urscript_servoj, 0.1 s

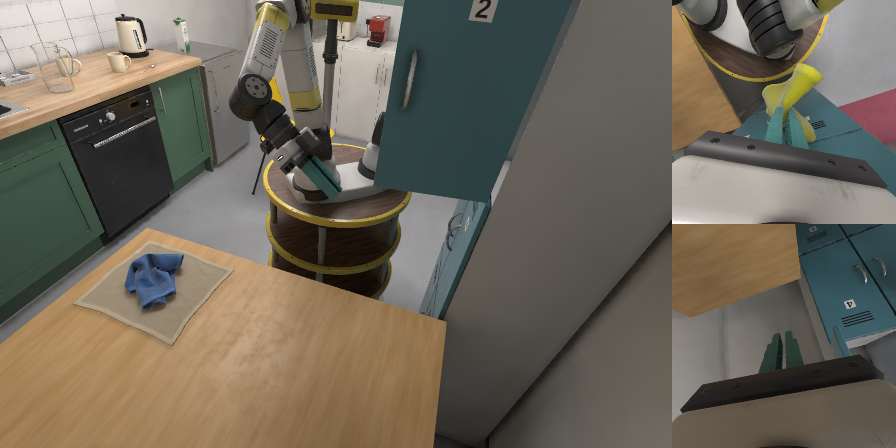R joints 17 -10 -21 123 46 61 -102, 463 -267 441, 57 52 -64, -64 76 4, 8. L joints -44 -43 -23 116 -20 105 31, 229 263 513, 1 -9 -100, -18 98 -9, 7. Camera 1045 -583 873, -68 39 -62, 44 90 8
servoj([0.2959, -0.1695, -0.3726, 2.1528, 0.8047, 1.0575, -1.7879]) # right
rq_move(236) # right
servoj([-0.7595, -0.7472, -0.4078, 2.0297, -0.3539, 1.8267, 0.5466]) # left
rq_move(238) # left

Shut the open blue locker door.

servoj([0.1466, -0.1794, -0.4773, 2.1494, 0.8047, 1.0331, -1.7769]) # right
rq_move(229) # right
servoj([-0.7608, -0.7483, -0.4072, 2.0292, -0.3539, 1.8285, 0.5436]) # left
rq_move(244) # left
